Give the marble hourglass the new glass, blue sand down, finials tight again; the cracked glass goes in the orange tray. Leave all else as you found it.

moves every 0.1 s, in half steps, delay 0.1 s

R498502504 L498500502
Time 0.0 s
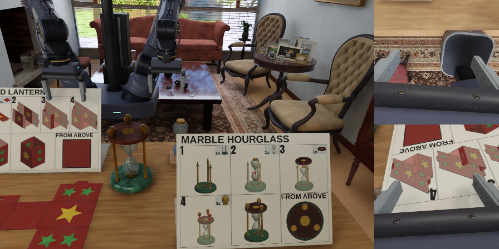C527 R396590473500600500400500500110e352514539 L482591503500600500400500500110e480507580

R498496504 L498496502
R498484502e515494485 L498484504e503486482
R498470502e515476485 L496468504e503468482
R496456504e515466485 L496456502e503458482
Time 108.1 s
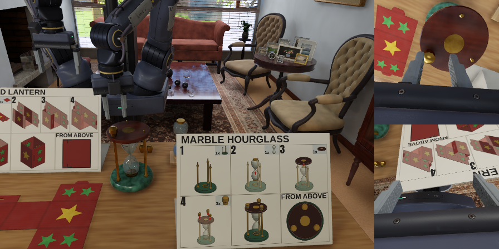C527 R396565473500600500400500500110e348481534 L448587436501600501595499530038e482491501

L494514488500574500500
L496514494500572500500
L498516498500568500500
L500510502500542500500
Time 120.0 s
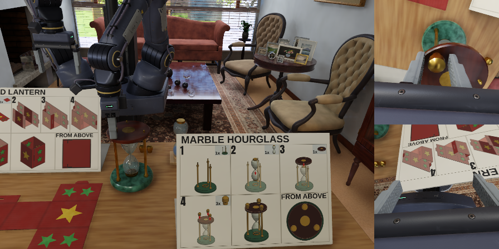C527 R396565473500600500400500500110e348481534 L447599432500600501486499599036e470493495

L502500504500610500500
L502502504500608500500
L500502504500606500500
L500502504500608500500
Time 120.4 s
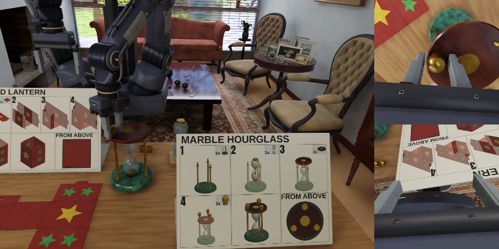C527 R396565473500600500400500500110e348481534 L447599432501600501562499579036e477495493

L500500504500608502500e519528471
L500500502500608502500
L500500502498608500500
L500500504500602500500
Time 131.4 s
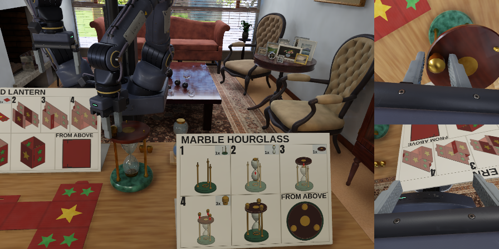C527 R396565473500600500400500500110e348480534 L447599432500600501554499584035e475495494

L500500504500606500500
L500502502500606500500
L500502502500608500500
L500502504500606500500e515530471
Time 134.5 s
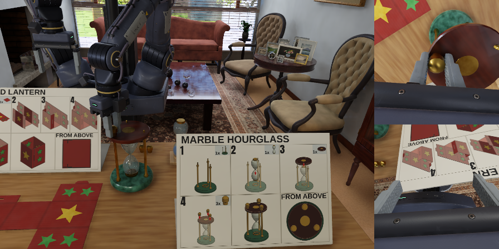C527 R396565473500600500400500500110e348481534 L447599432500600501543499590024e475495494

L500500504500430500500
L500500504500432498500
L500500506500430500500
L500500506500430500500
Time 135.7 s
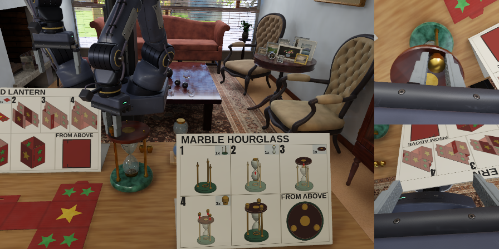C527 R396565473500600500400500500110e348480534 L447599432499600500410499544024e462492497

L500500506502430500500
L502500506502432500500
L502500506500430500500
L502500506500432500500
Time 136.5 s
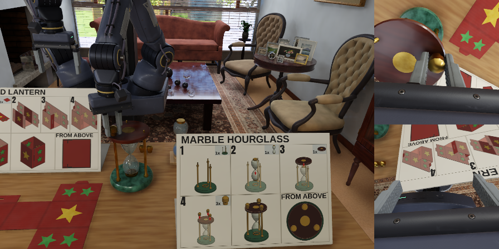C527 R396565473500600500400500500110e348481534 L447599432499600500417499444024e450493500

L502500504500430500500
L502500506500430500500e461530477
L500500506500430500500
L500500506500430500500
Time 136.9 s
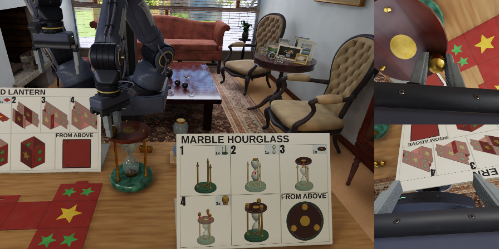C527 R396565473500600500400500500110e348481534 L447599432500600499450499413024e444494501

L500500506500432500500
L500500506500432500500
L500500506500430500500
L500500504500430500500
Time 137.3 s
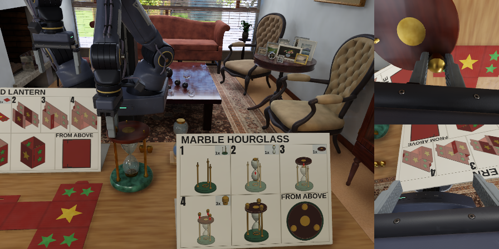C527 R396565473500600500400500500110e348481534 L447599432500600499506499400024e437497502

L500500504500430500500
L500500504500432500500
L500502504500432500500
L500502504500430500500
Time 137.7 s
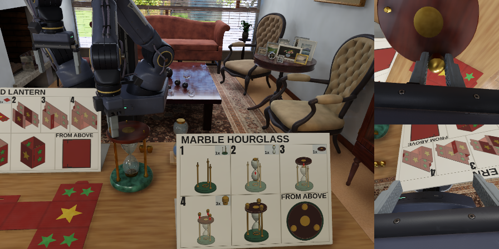C527 R396565473500600500400500500110e348481534 L447599432500600500555499417024e431499502

L500500504500434500500e471540475
L500500504500444500500
L500500504500458500500
L502498504500462500500
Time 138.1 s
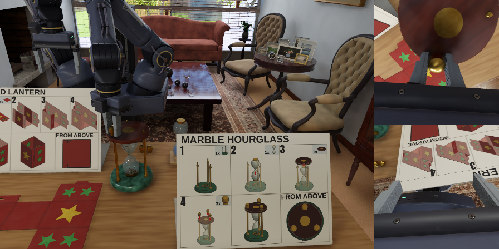C527 R396565473500600500400500500110e348481534 L447599432500600500588500452024e425503502

L502498504500464500500
L500498504500464500500
L500498504500462500500
L500498504500462500500
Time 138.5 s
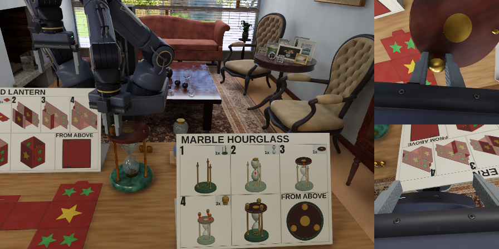C527 R396565473500600500400500500110e348481534 L447598432500600500598500478024e423505503

L500498504500466500500
L502500504500480500500
L502500504500494500500
hold
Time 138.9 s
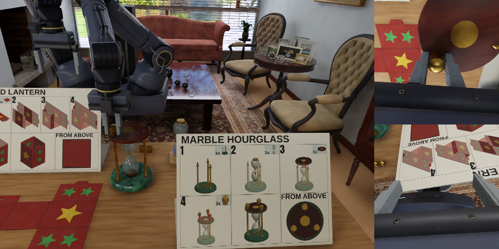C527 R396565473500600500400500500110e348481534 L447598432500600500600500501024e421507503

hold
L502498504
L502496504
L502494504
L502494504
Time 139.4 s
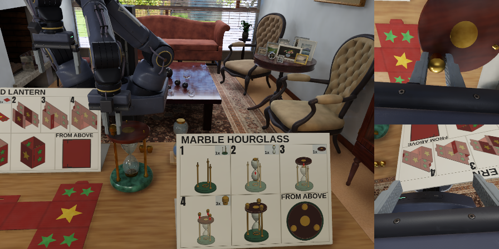C527 R396565473500600500400500500110e348481534 L447598432500600500600500502024e421507503

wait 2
L500500502
hold
L500498504
L502484504
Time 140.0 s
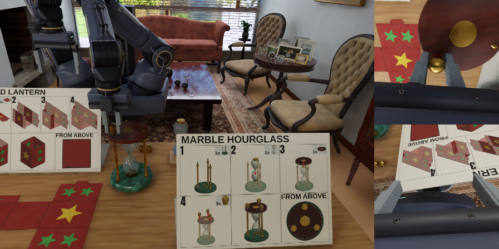C527 R396565473500600500400500500110e348481534 L447597432500600500600500502024e421506503

L502470506
L504466510
L507472514500502500500
L511478520500514500500
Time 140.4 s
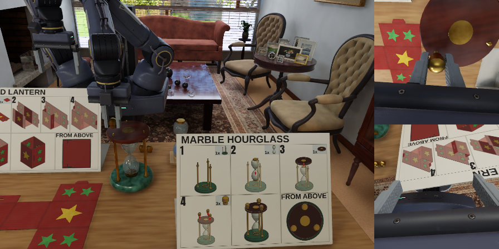C527 R396565473500600500400500500110e348481534 L447593433500600500600500502024e422504506

L511484526500528500500e508496492
L515492535500536500500
L517498539500536500500
L518500543500536500500
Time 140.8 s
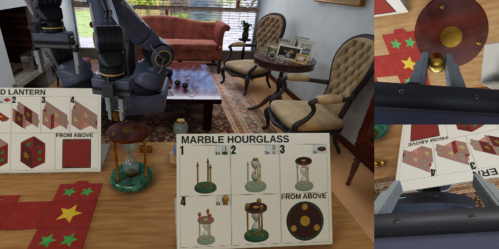C527 R396565473500600500400500500110e348480534 L449588437500600500599500487024e424499510

L518500545500536498500
L518500543498536500500
L519498541500536500500
L516498543500536500500
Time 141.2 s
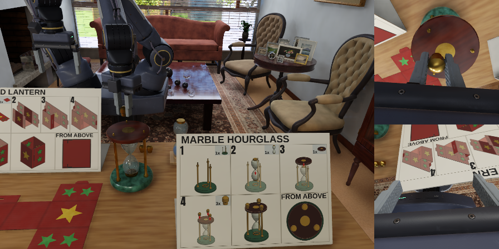C527 R396565473500600500400500500110e348480534 L453589447500600500591500458024e428493516

L516500543500536500500
L516500545500536500500
L518498545500534498500
L518498545500534498500
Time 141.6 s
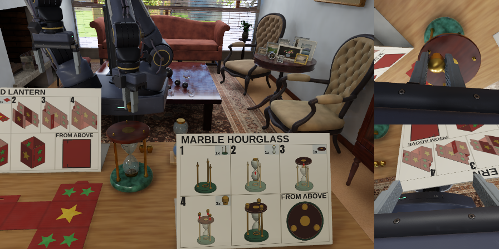C527 R396565473500600500400500500110e348480534 L457588455500600500576500435024e435488522

L520500543500536500500
L520500545500536500500
L520498545500536500500
L520498545500536500500
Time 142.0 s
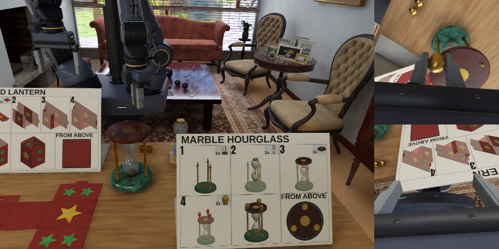C527 R396565473500600500400500500110e348480534 L461589464500600500556500417024e443483528

L520498545500536498500
L520498545500536498500
L518500545500536500500
L518502543500536500500
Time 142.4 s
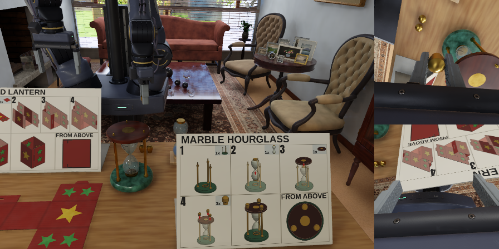C527 R396565473500600500400500500110e348480534 L465588472500600500534500406024e452479536

L519506539500534498500e520500493
L517512533500532498500
L515520529500532500500
L513524524500530500500
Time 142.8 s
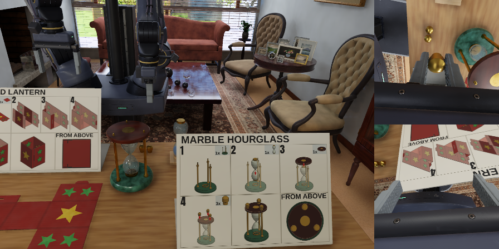C527 R396565473500600500400500500110e348481534 L469591480500600500505500400024e460478540

L511528522500530500500
L511532520500530500500
L511536518498530500500
L509542514498530500500
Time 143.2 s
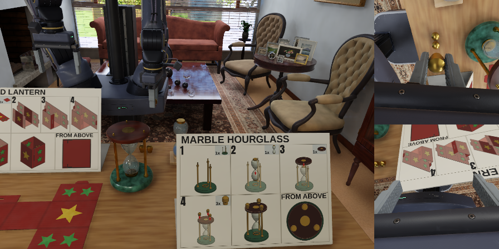C527 R396565473500600500400500500110e348481534 L472598484500600500482500402024e466478536

L508548512500528500500
L508558510500516500500
L506566508
L504574508
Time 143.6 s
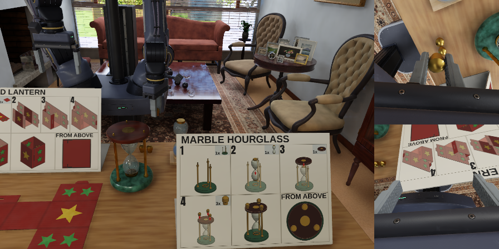C527 R396565473500600500400500500110e348481534 L473609486500600500464500407024e467480524

L502576506500500500500
L502582506
L500582506
L500576504
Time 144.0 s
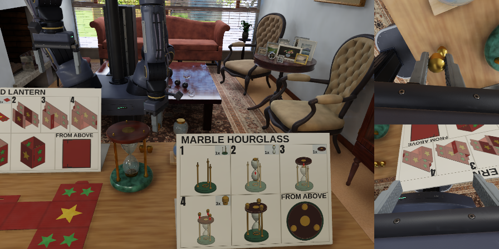C527 R396565473500600500400500500110e348481534 L474625486500600500463500407024e469489501

L500568504
L500558504
L500548504
L502538502
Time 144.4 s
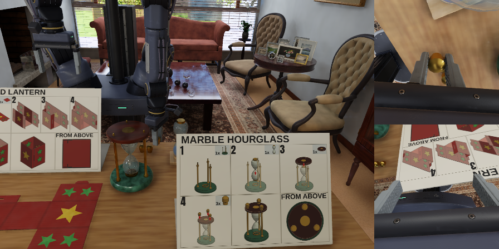C527 R396565473500600500400500500110e348481534 L474640487500600500464500407024e476503484

L502530504
L502522504
L502518504
L502516502
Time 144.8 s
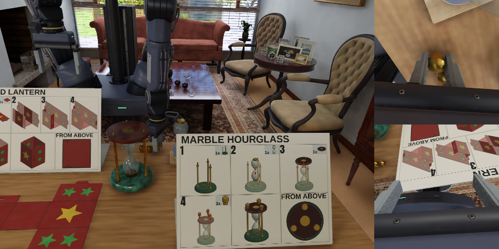C527 R396565473500600500400500500110e348481534 L474647487500600500464500407024e479511478

L500512502
L500508504
hold
hold
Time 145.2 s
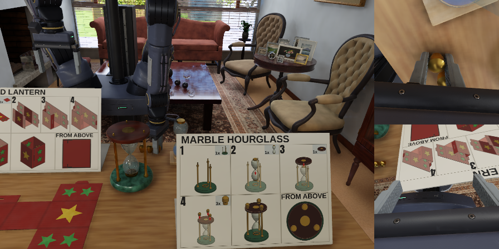C527 R396565473500600500400500500110e348481534 L474649486500600500464500407024e480513477

L500504504500500500514
hold
hold
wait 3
L500492504
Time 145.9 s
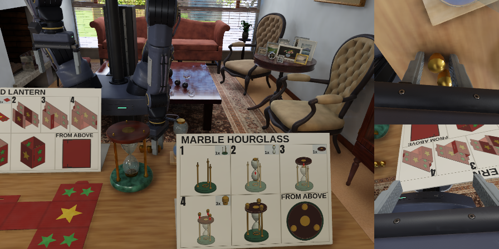C527 R396565473500600500400500500110e348481534 L474649486500600500464500407038e480513477

L500474504
L500462504
L500460502
L500470502
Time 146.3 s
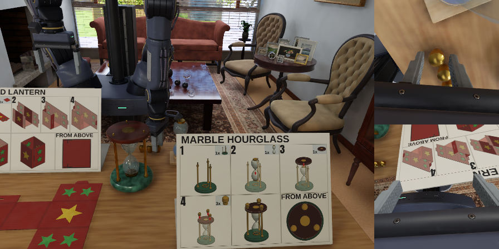C527 R396565473500600500400500500110e348481534 L474644487500600500464500407038e478507481

hold
hold
hold
L500502504
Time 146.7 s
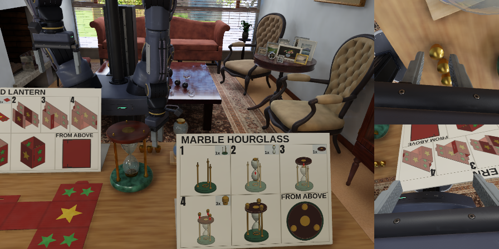C527 R396565473500600500400500500110e348481534 L474640486500600500464500407038e476503485

R502502502500500498495 L500496504
R506502492500500490500 L498466502
R511502480499500480490 L492432500
R513500476499500474500 L490418500
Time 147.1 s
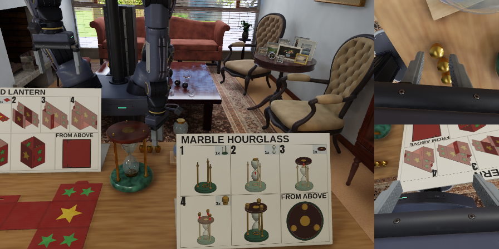C527 R396565472503600500400503500105e348481533 L474637486500600500464500407038e475499488

R513500478499500474495 L490420502
R515500477499500474500 L492424500
R515500477499500472495 L492426496500502500503
R515500477499500472500 L492430494500514498500
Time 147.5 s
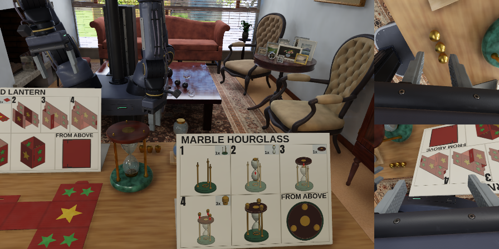C527 R399565467519598500402519500095e347481532 L472621486499600500464499407038e465485510

R515500479499500474495 L492436492500526498505
R515500479501500474500 L494440490500530498500
R515500477501500474495 L496444490500532498507
R515500477499500474500 L496444490500532498500
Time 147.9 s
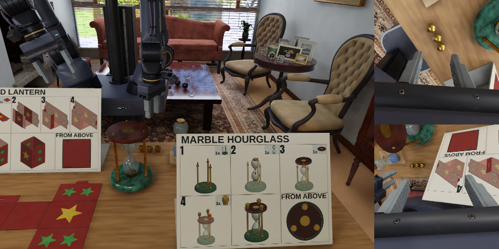C527 R402565460541591500409541500085e346482530 L470605484499600500450499413043e466479527

R515498479499500474495 L496442490500532498500
R513498478499500474500 L496444492500532498500
R513500478499502474495 L494448492500532500504
R515502479499502474500 L494452490498532500500e520502495
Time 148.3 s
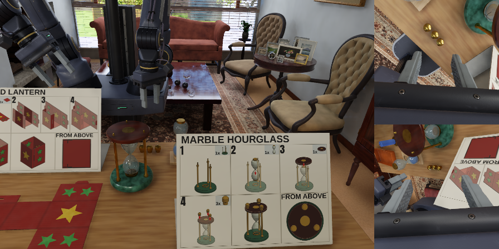C527 R405565455558582500418558500075e345483525 L469594481500600500431500428045e474478538

R515502481501500474496 L494458488498532500503
R515506483501498474500 L495466486500534500500
R515508485501498474496 L493476484500534500500
R514510489501498474500 L493484480500534500500
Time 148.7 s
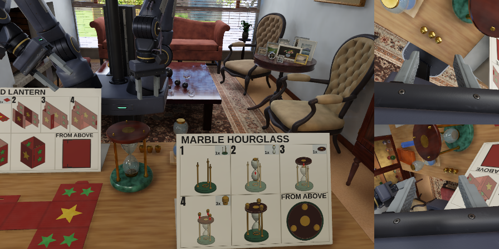C527 R408565450572569500431572500066e344485518 L467585476499600500415499448052e482478540

R516512491501498474497 L493490478500536498504
R516516491501498472500 L493492476498536500500
R516516491501498474496 L493492478498536500500
R516516493501496474500 L495492478500536500500
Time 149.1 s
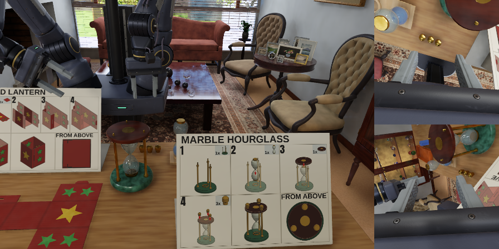C527 R412568446585553502447585500059e342490509 L466583470499600500404499472056e479478536

R518516493501496474496 L495492478500536500504
R516516491501498474500 L493492476500534500500
R516514491499498474496 L493490476498536500503
R514514491501498474500 L493492476498536500500
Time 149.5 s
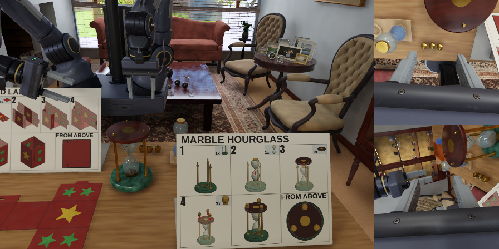C527 R415571444593536505464593499051e339497499 L464582464499600501400499499060e477478532

R514514493501498474497 L493494476500534500500
R514514491501498472500 L493494474500536500500
R514514489501498472496 L493494474498536500504
R514514491501498474500 L493494476498534500500
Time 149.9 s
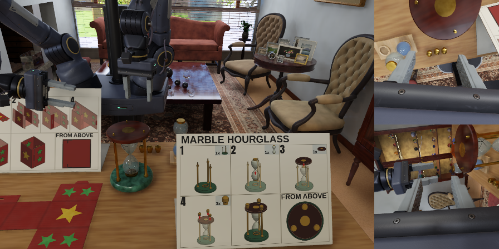C527 R418574441598517507483599499044e335507489 L463580457499600501403499526063e475479527

R512514492501498476500 L495492476500534500500
R506510496500498486500 L493492476500536500500
L493494476500536500504
L493494476498536498500
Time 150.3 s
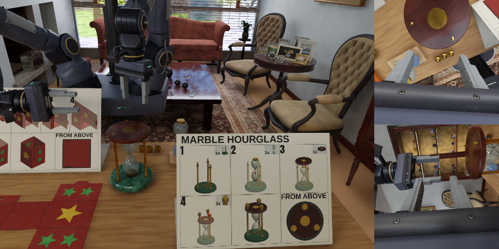C527 R420577439600501509499600500040e334518482 L461579451499600501414499551067e474480522

R502500504 L495492478498534500500
L496494488500520500500
hold
hold
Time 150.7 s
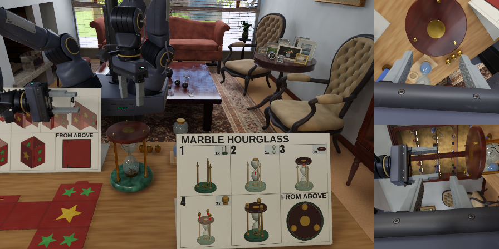C527 R421577439600501509499600500040e334518482 L460577446500600501427499569071e473481519

hold
hold
hold
R500502506
hold
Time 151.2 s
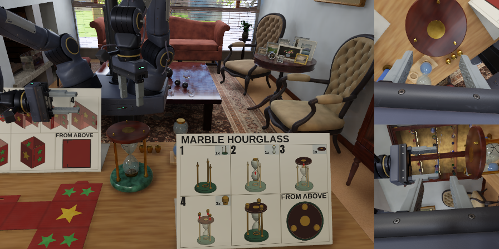C527 R421577439600501509499600500040e334517482 L460577446500600501427499569071e473481518

hold
R502500504
hold
R502506504
R510534504
R518564505e520562453
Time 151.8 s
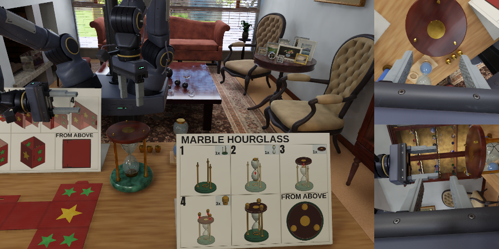C527 R421577439600501509499600500040e334518482 L460577446500600501427499569071e473481518

R522578505
R524578505
R526564507
R528550507
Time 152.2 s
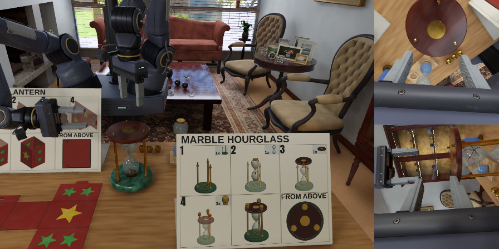C527 R424590440600501509499600500040e336529474 L460577446500600501427499569071e473481519

R532538507
R532534505
R520520503
hold
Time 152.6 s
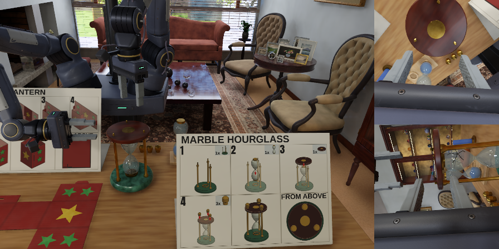C527 R431601440600501509499600500040e339537470 L460577446500600501427499569071e473481519

hold
hold
hold
R514500504500500500503
R530500507500500498495
